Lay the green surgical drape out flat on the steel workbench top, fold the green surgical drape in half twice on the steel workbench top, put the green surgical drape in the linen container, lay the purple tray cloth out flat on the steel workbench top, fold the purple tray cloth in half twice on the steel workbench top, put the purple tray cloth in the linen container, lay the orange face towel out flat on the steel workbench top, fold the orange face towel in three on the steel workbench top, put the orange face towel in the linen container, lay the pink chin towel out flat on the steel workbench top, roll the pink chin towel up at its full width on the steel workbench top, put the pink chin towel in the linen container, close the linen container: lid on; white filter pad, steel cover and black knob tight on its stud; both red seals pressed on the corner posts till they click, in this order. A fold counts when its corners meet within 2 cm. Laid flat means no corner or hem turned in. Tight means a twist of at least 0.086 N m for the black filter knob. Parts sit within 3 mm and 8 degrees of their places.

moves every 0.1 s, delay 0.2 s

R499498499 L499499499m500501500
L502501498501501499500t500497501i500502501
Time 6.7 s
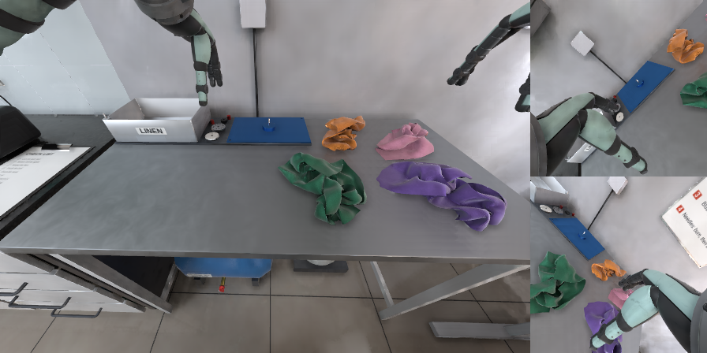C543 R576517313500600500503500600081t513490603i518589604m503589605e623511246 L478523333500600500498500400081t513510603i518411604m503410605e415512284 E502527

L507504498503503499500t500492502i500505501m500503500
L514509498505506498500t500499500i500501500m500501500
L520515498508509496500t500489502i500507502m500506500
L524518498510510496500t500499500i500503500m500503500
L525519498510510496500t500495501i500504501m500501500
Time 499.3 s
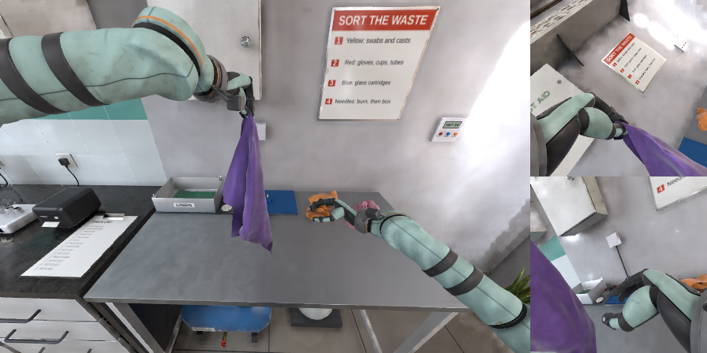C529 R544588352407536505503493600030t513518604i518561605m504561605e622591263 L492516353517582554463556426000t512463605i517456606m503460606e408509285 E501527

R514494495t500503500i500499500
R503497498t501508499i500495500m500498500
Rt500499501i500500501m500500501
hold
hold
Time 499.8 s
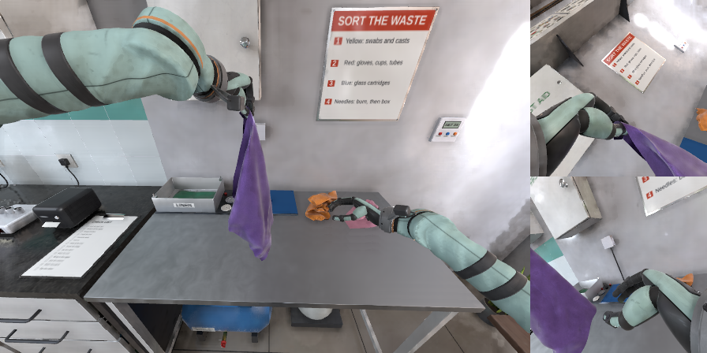C529 R553586350407536504503495600025t513522604i518559605m504560605e625588260 L492516353517582554463556426000t512463605i517456606m503460606e408509286 E501527

Rt500497500
hold
hold
hold
hold
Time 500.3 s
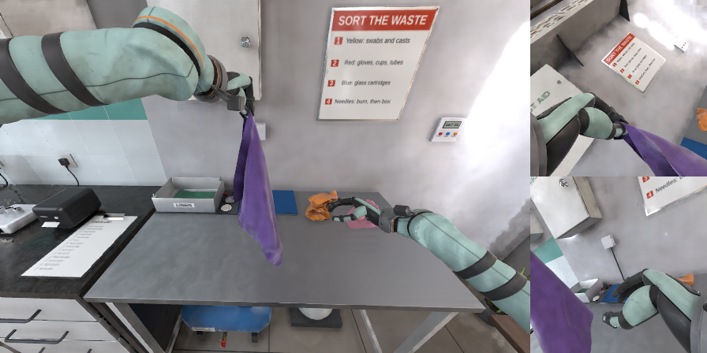C529 R553586350407536504503495600028t513519605i518560606m504560606e625588259 L492516353517582554463556426000t512463605i517456606m503460606e408509286 E501527

hold
hold
hold
hold
hold
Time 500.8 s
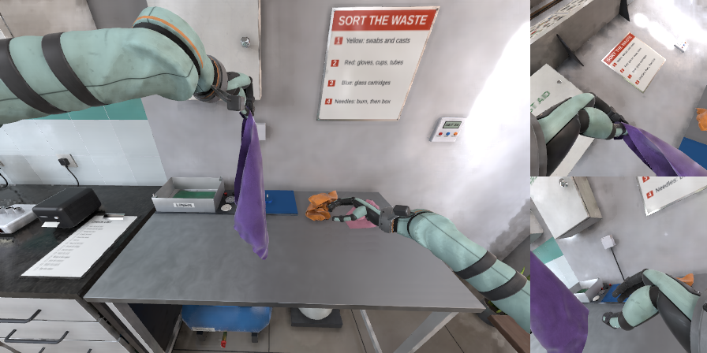C529 R553586350407536504503495600029t513519604i518560606m504560606e625588259 L492516353517582554463556426000t512463605i517456606m503460606e408509286 E501527

hold
hold
hold
hold
hold
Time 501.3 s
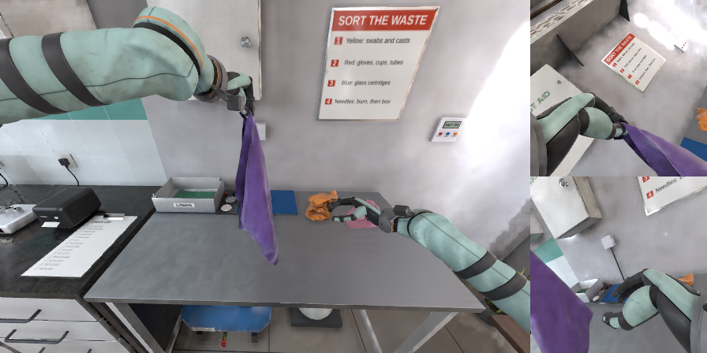C529 R553586350407537504503495600029t513519604i518560606m504560606e625588259 L492516353517582554463556426000t512463605i517456606m503460606e408509286 E501527

hold
hold
hold
hold
hold
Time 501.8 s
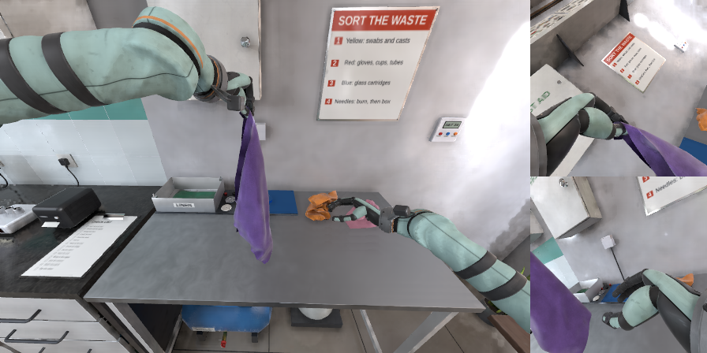C529 R553586350407536504503495600029t513519604i518560606m504560606e625588259 L492516353517582554463556426000t512463605i517456606m503460606e408509286 E501527

hold
hold
hold
hold
hold
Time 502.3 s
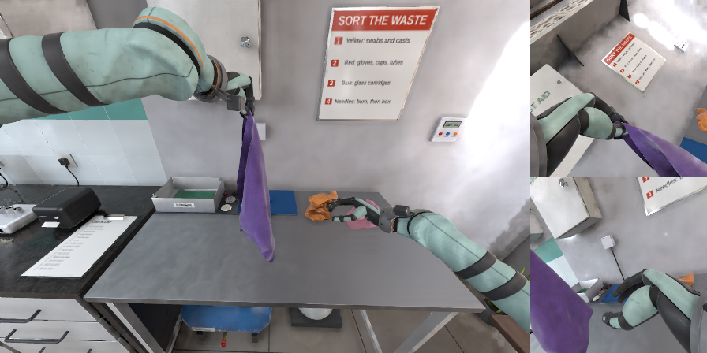C529 R553586350407536504503495600029t513519604i518560606m504560606e625588259 L492516353517582554463556426000t512463605i517456606m503460606e408509286 E501527

hold
hold
hold
hold
hold
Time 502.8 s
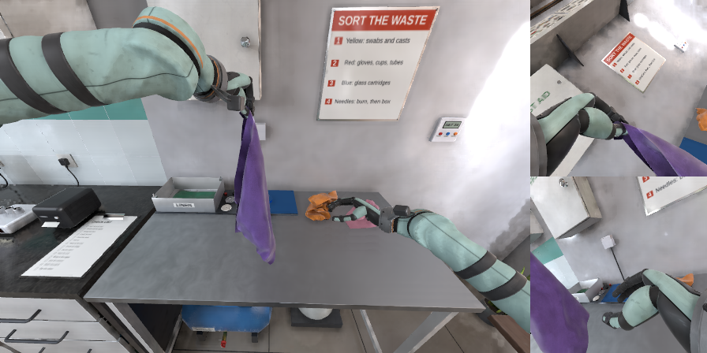C529 R553586350407536504503495600029t513519604i518560606m504560606e625588259 L492516353517582554463556426000t512463605i517456606m503460606e408509286 E501527

hold
hold
hold
hold
hold
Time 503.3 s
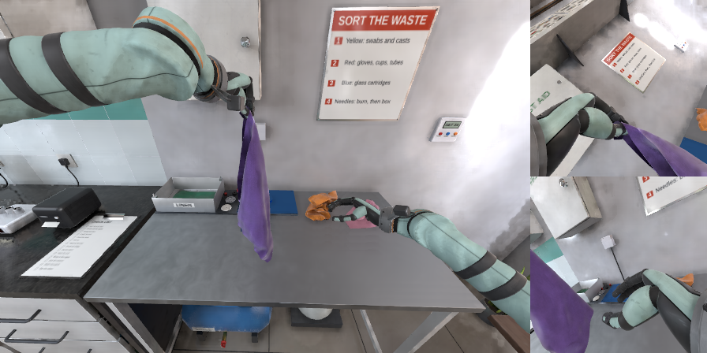C529 R553586350407536504503495600029t513519604i518560606m504560606e625588259 L492516353517582554463556426000t512463605i517456606m503460606e408509286 E501527

hold
hold
hold
hold
hold
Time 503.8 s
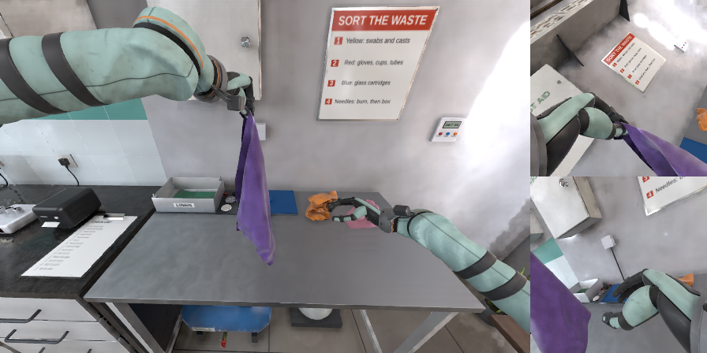C529 R553586350407536504503495600029t513519604i518560606m504560606e625588259 L492516353517582554463556426000t512463605i517456606m503460606e408509286 E501527

hold
hold
hold
hold
hold
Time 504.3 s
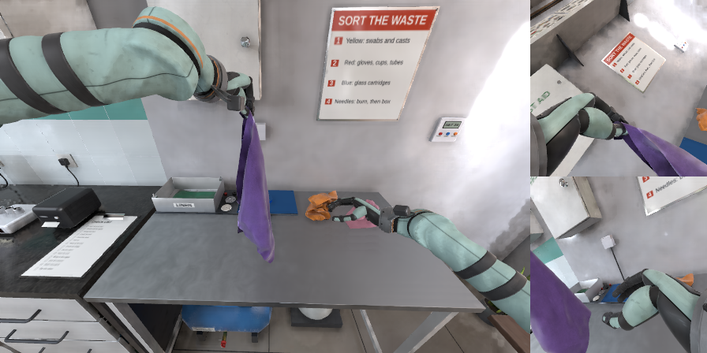C529 R553586350407536504503495600029t513519604i518560606m504560606e625588259 L492516353517582554463556426000t512463605i517456606m503460606e408509286 E501527

hold
hold
hold
hold
hold
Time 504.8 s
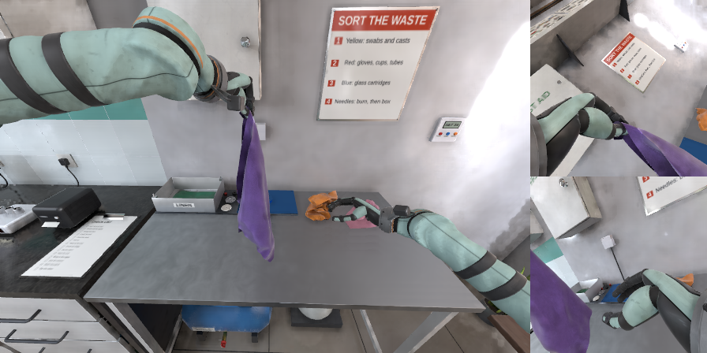C529 R553586350407536504503495600029t513519604i518560606m504560606e625588259 L492516353517582554463556426000t512463605i517456606m503460606e408509286 E501527

hold
hold
hold
hold
hold
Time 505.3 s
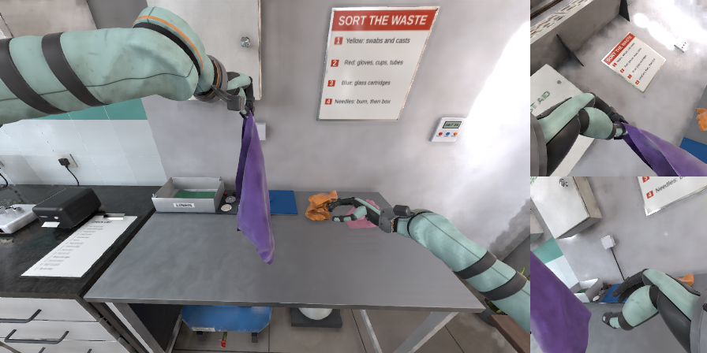C529 R553586350407536504503495600029t513519604i518560606m504560606e625588259 L492516353517582554463556426000t512463605i517456606m503460606e408509286 E501527

hold
hold
hold
hold
hold
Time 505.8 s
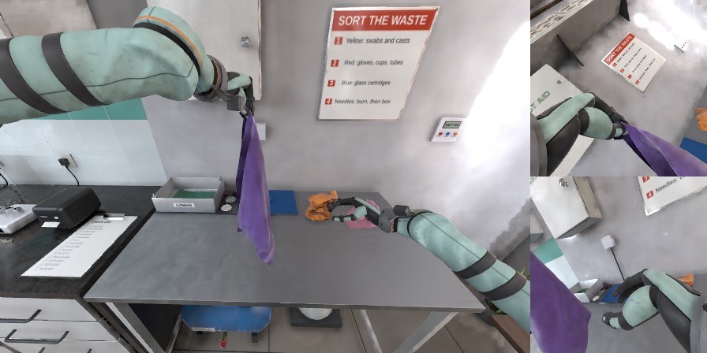C529 R553586350407536504503495600029t513519604i518560606m504560606e625588259 L492516353517582554463556426000t512463605i517456606m503460606e408509286 E501527

hold
hold
hold
hold
hold
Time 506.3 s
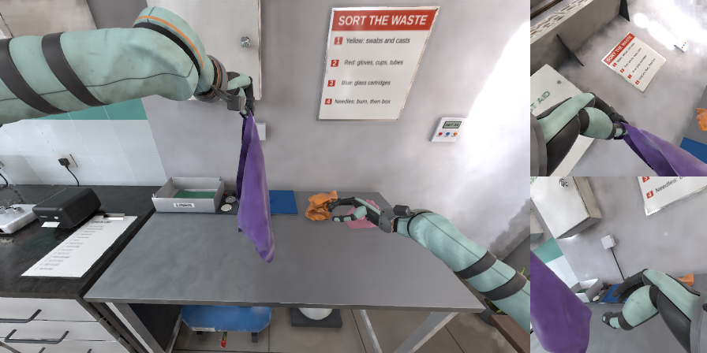C529 R553586350407536504503495600029t513519604i518560606m504560606e625588259 L492516353517582554463556426000t512463605i517456606m503460606e408509286 E501527

hold
hold
hold
hold
hold
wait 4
